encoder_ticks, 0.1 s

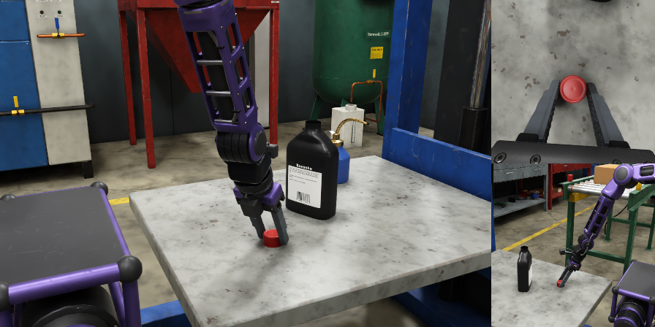R joints 14 95 17 70 123 5 5, 600 48 19, 38 26 -89, 57 -82 0, 38. Torso joints 59. Camera 223 -686 432, 38 87 -31, 92 -40 -1
2208,3134,2242,2848,3450,2109,2100,38,59

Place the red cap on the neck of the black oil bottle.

2200,3112,2230,2871,3461,2118,2106,1,60
